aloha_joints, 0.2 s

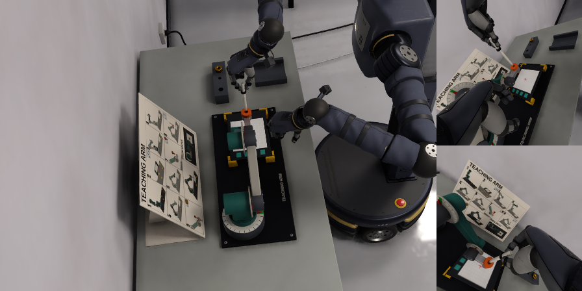R joints 108 -8 -88 76 -108 88 -95, 525 172 291, -2 5 -100, 100 0 -2, 0, tips 16 36 124, 16 56 125, 6 45 62, -10 43 55, -22 42 51. L joints 121 93 -110 128 95 -63 0, 412 324 213, 0 0 -100, -82 58 0, 41, tips 15 -19 124, 24 -75 125, 6 -75 125, -10 -41 66, -22 -39 59. Torso joints 679. Base. Camera 521 1337 1625, 6 -58 -81, -99 6 -12
[2.117, 1.625, -1.923, 2.229, 1.661, -1.097, 0.004, 0.42, 0.015, -0.019, 0.124, 0.024, -0.075, 0.125, 0.006, -0.075, 0.125, -0.010, -0.041, 0.066, -0.022, -0.039, 0.059, 1.887, -0.140, -1.536, 1.328, -1.886, 1.529, -1.652, 0.00, 0.016, 0.036, 0.124, 0.016, 0.056, 0.125, 0.006, 0.045, 0.062, -0.010, 0.043, 0.055, -0.022, 0.042, 0.051, 0.679, 0.000, 0.000, 0.000]

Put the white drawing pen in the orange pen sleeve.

[2.117, 1.625, -1.923, 2.229, 1.661, -1.097, 0.004, 0.42, 0.015, -0.019, 0.124, 0.024, -0.075, 0.125, 0.005, -0.075, 0.125, -0.010, -0.041, 0.066, -0.021, -0.040, 0.059, 1.867, -0.139, -1.555, 1.345, -1.902, 1.515, -1.631, 0.01, 0.016, 0.047, 0.120, 0.018, 0.045, 0.121, 0.006, 0.044, 0.063, -0.010, 0.043, 0.055, -0.022, 0.042, 0.051, 0.679, 0.000, 0.000, 0.000]
